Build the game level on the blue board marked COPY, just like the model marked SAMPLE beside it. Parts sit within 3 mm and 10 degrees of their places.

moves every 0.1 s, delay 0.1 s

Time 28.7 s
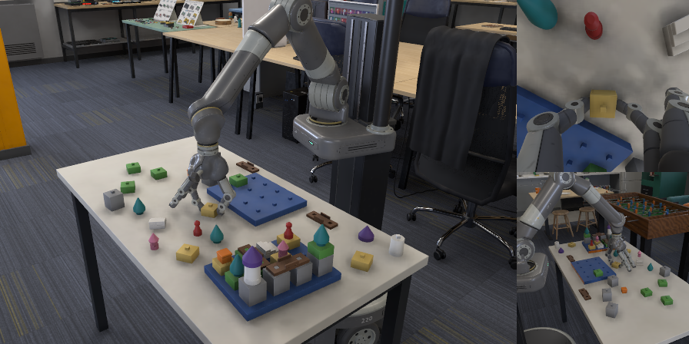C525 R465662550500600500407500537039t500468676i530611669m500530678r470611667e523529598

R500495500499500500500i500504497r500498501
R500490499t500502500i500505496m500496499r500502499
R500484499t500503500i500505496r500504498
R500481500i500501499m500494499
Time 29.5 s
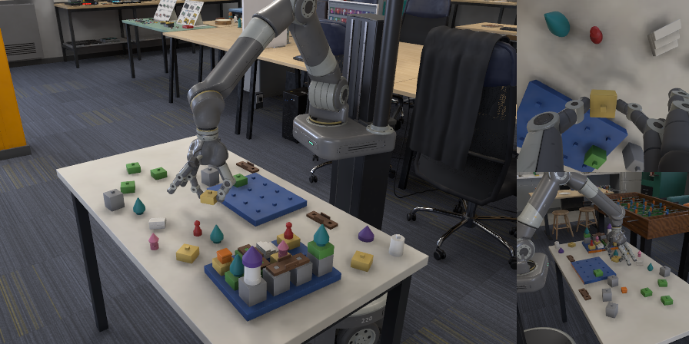C525 R465649550500600499408500538040t500467676i530613666m500531678r470609669e527524603

R517482527500510499500t500502500i500504497m500498500r500505496
R522491534501512499500i500501499m500496499
R523497537501512499500t500504499i500500499m500494498r500501499
R523499538500513500500i500498501r500497502
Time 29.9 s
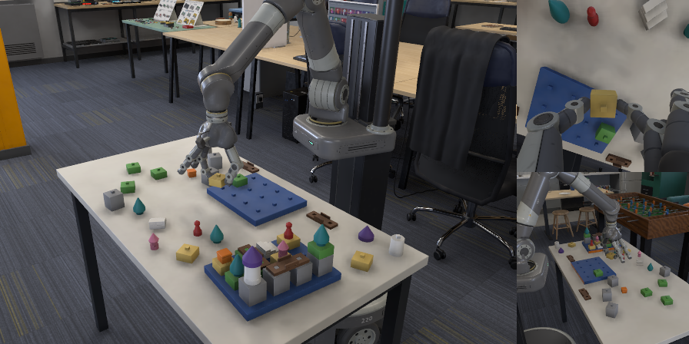C525 R472641561500600498414501551041t500467676i530616665m500532678r470613666e535516613

R524501539500513500500t500503499i500495503m500495499
R526501540501512499500
R526502538501512499500t500504499i500496503m500494499r500498502
R524502536501512500500i500496503m500493499r500497502
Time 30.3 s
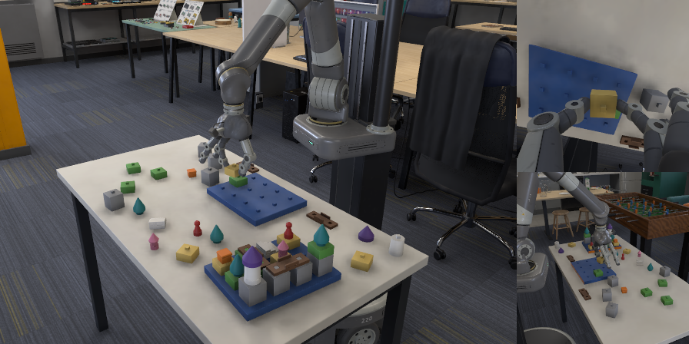C525 R483641579500600498425501567040t500467676i530611667m500531678r470611668e543509625

R522503533501511500500i500496503r500496502
R519505529501509499500m500494499
R515510523501506499500t500503499i500499500m500495499
R510515517501504500500i500502498m500496499r500503499
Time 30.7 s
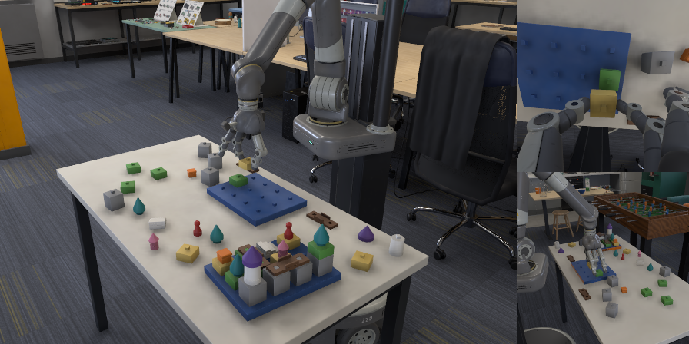C525 R493643593500600498438501578040t500467676i530607670m500531678r470606670e550506636

R506517510t500502499i500505497m500497499r500505497
R503516505t500502500i500507496r500506496
R501513502i500505497m500496499r500505497
R500509501t500504500i500501499m500494499r500502499
